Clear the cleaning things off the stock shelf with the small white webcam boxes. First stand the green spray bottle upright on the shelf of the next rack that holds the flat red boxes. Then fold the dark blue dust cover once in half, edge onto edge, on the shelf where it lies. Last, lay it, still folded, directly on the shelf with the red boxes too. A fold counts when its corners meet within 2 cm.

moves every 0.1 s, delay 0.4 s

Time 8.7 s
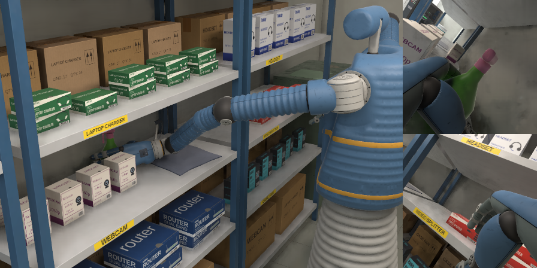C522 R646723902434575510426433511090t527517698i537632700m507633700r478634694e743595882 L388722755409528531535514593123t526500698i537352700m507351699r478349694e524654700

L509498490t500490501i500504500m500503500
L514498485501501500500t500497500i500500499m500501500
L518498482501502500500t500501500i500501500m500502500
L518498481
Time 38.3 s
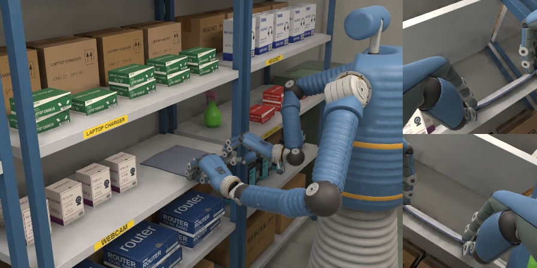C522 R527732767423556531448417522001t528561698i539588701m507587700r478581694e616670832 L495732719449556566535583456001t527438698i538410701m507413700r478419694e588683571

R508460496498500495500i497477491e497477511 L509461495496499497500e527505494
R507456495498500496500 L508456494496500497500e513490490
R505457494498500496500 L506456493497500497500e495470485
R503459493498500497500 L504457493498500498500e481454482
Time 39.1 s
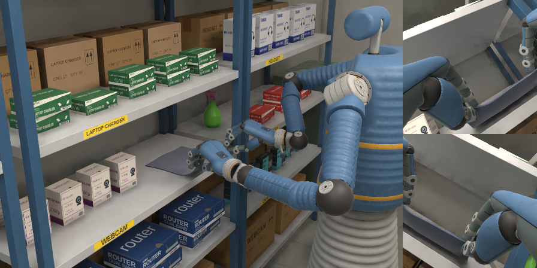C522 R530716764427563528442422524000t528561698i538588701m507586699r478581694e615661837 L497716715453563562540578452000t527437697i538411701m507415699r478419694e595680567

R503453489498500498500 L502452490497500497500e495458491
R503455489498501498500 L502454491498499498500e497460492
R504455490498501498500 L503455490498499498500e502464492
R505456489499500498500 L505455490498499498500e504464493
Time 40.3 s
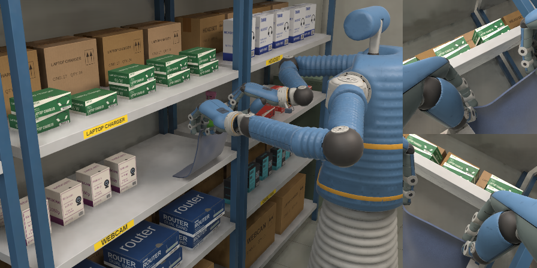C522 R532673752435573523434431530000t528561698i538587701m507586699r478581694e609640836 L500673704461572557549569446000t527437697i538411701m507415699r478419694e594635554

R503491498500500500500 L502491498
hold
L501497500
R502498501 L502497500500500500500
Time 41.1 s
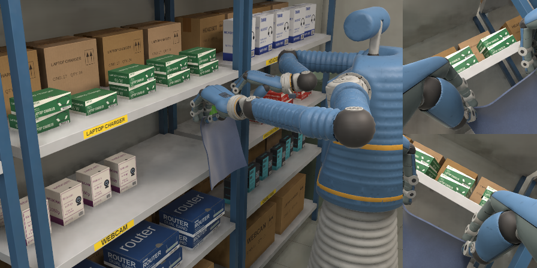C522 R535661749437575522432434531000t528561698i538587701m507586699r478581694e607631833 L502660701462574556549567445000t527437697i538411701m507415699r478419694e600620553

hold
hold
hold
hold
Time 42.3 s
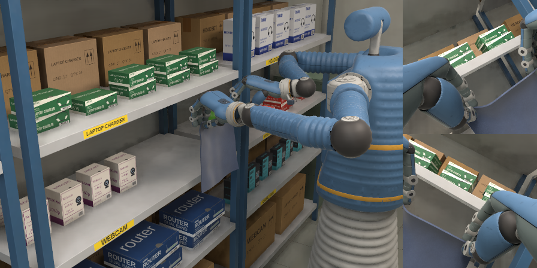C522 R533668750436573523433432530000t528561698i538587701m507586699r478581694e607633833 L501667702461573557549569446000t527437697i538411701m507415699r478419694e598627553

R457517533501500502500e510503517 L456517529501499503500e440501525
R455512534501499502500e509501516 L454512531501499503500e438494530
R455508534501499502500e508500514 L454508531e439485532
R457505532501499503500e507499511 L455505530501499502500
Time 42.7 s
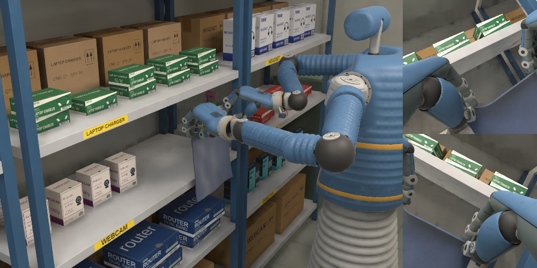C522 R525679755434571525436429529000t528561698i538588701m507586699r478581694e609639835 L492679708460570559547571447000t527437697i538411701m507415699r478419694e589640556

R458503531e505499508 L456503528500499503500
R459502531501500502500e504501506 L458501527
R460501530 L459500527500499502500
R461500530500500502500 L460499527
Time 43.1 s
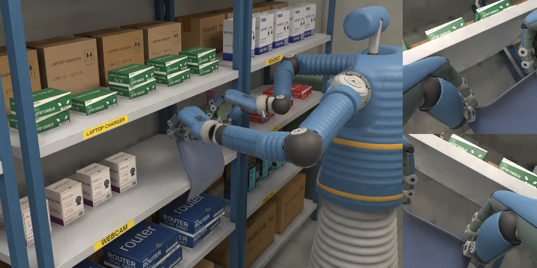C522 R509685766433569526437428528000t528561698i538588701m507586699r478581694e612639841 L477685718458568560545573448000t527437697i538411701m507415699r478419694e570639565

R463503529 L462502527
R468513525e501509500 L467511523
R476524520499499500500e500516497 L475523518499499500500e464486542
R490534510499500499500e500523495 L488535508e473495533
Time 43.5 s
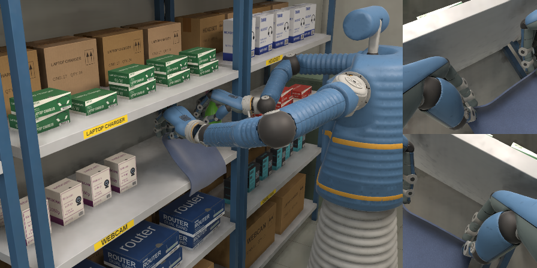C522 R493686777432568527438427527000t528561698i538588701m507586699r478581694e614638844 L460686729457567560544574449000t527437697i538411701m507415699r478419694e549627580

R504538501499500499500e499525493 L502539499499499499500e482501521
R520536489e499526492 L518537488e494508506
R531532482e500525493 L530532480e504512492
R536528478 L536528477
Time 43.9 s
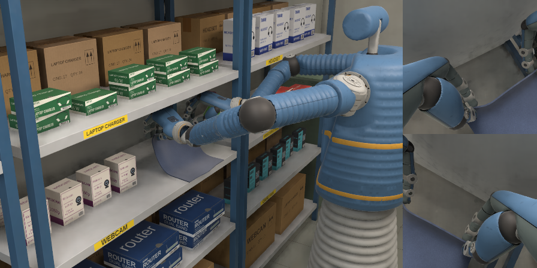C522 R484692784432568526437427528000t528561698i538588701m507586699r478581694e614640844 L451692735458568560544573448000t527437697i538411701m507415699r478419694e540623590

R537528478 L537528477499499500500
R534528480 L534528479
R531528482e499522489 L531528480
R526524485e499521489 L526524483
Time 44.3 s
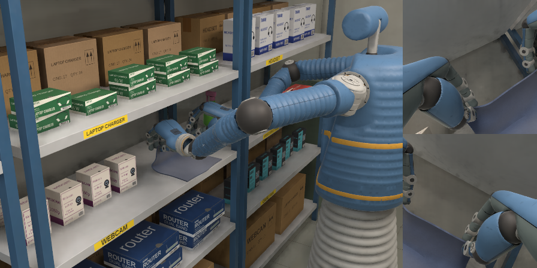C522 R489704780432569525437427528000t528561698i538588701m507586699r478581694e615647843 L456704732458568560545573448000t526437697i538411701m507415699r478419694e539624592

R521519488 L521519487
R514511493 L514511492
hold
hold
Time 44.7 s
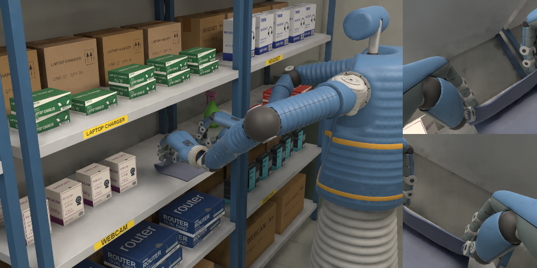C522 R501714772432568525438427528000t528561698i538588701m507586699r478581694e615656840 L468714724457568559545573449000t526437697i538411701m507415699r478419694e544629585

L502499499
hold
hold
R506500499501500501500 L506501497501500502500
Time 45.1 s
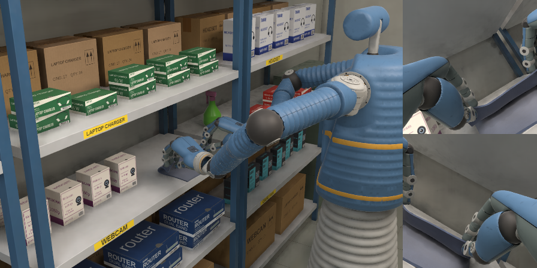C522 R504718770432569526437427528000t528561698i538588701m507586699r478581694e615659838 L471717722457568559545573449000t526437697i538411701m507415699r478419694e545630584

R512505497503500504500 L513506495502500504500
R519511495504500507500 L520512493504500507500
R523514494506500508500 L524515492505499508500
R524515494506500508500 L525515492505500508500
R521513495506500507500 L523514493505500508500
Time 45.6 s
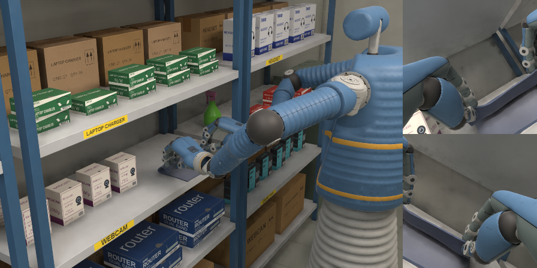C522 R505718770432568526437427528000t528561698i538588701m507586699r478581694e615659838 L472718722457568560544573449000t526437697i538411701m507415699r478419694e545631584

R516510497504501505500 L518511495504500506500
R510505498502501503500
L505502499500500501500
hold
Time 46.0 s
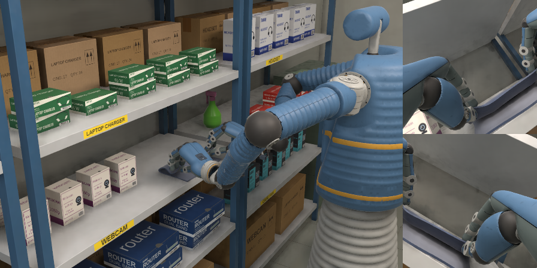C522 R511722768425560529444420523000t528561698i538588701m507586699r478581694e615665835 L479722719451560563538580453000t527437697i538411701m507415699r478419694e543633587

hold
R501498501
R499495502t502528489i499483493m500494497r499504500e501501500 L500495501t503474490i498518492m500505497r500496501
R497492503t500504496i499504498m500510499r500511500 L498491504t501498497i499497498m500489500r500488500
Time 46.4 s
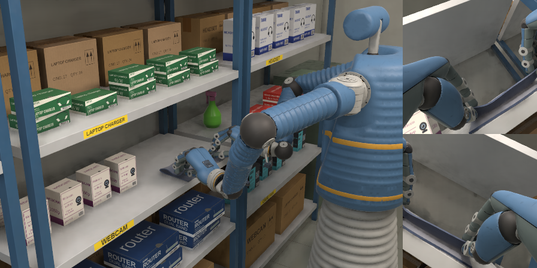C522 R514724767423556531448417521000t528561698i538588701m507586699r478581694e614667833 L482725718449556565534583456000t527437697i538411701m507415699r478419694e541634589

R496489503t499478500i499523499m500519499r500529501 L497488505t500524501i499480499m500475501r500471501
R496488503t498471501i499521500m500526500r500532500 L497487506t500532502i499481500m500472501r500468500
R495488502t499472502i500524500m500520501 L498487506t500529502i499477500m500481500
R497488502t500488501i500511500m500512501 L499488505t500512500i500489500m500491500r500491499
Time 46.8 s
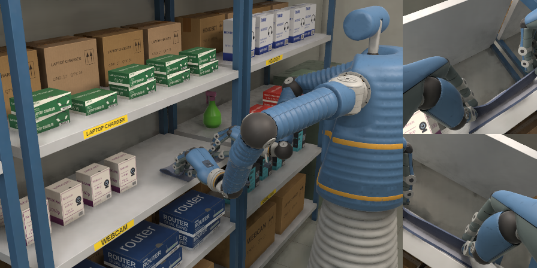C522 R514724767423556531448417521000t528561698i538588701m507586699r478582694e615667833 L482725718449556565534583455000t526437697i538410701m507415699r478418694e541634589

R504491497t500497500m500504500 L506492499
R514495492m500501500 L515495492m500499500
R522498486 L523497487
R526498483500500499500e498507492 L526497483500500499500t500499500
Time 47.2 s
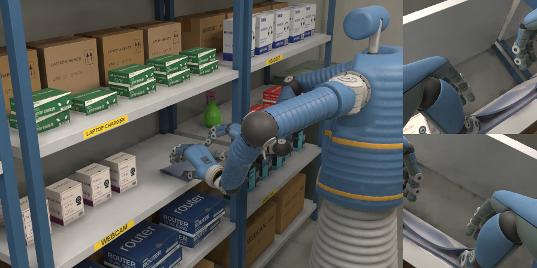C522 R512721768424557531447418521051t526536698i537611700m507613699r478615694e615665834 L480721720449557565534582455052t527465698i537389700m507386700r478384694e541633588

R528493483498500496500e499505495 L527492483498500496500
R528488483495500492500e501501502 L526487483495500492500
R527480485492501488500 L525480484492500488500e564512452
R526476486491501485500 L523475484491500485500e568511454
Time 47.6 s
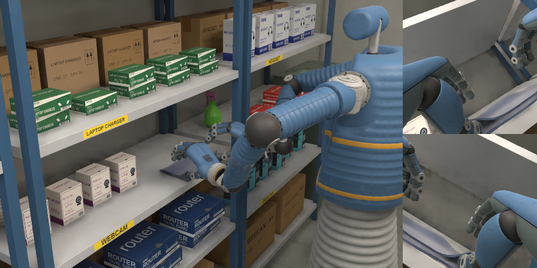C522 R514719766424557531447418521059t526532698i537617700m507617699r478617694e614664834 L483720718449557564535582455059t527468698i537383700m507383700r478382694e545633584

R523475488491500485500 L521474485491501485500
R520478490492500487500 L519475487493501487500
R516482492493500489500 L516479491494501490500
R513485494494500492500 L514482494496501492500
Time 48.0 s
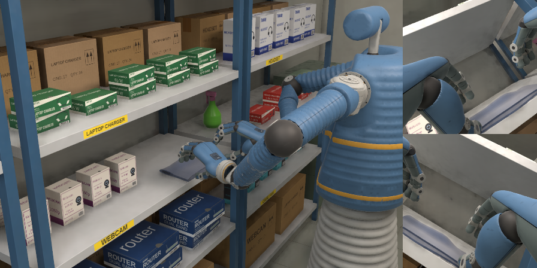C522 R523717760428564528441423525059t526532698i537617700m507617699r478617694e614665834 L491718712453564561541577451058t527467698i537383700m507383700r478382694e560636571

R509489496496500495500 L511486497497501495500
R506493498
hold
hold
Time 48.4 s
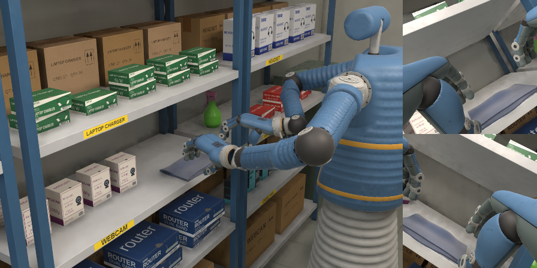C522 R531711756440577521430436532059t526532698i537617700m507617699r478617694e615661837 L498711707465577553553563443058t527467698i537383700m507383700r478382694e577636561

hold
hold
R502498500
hold
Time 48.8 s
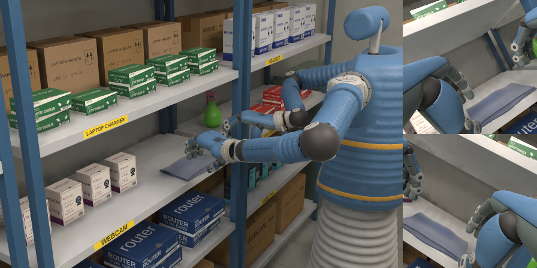C522 R533709755444581518427441535059t526532698i537617700m507617699r478617694e615661838 L500709706469580551555559441058t527467698i537383700m507383700r478382694e579633560

L502497501
hold
L502497501
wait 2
R499509502502500502500t500495500i500505500m500505500r500506500 L499508502501498503500t500505500i500495500m500495500r500495500
R496520504504499504500t500487500i500513500m500514500r500514500e501509497 L496519504503497506500t500514500i500487500m500487500r500487500
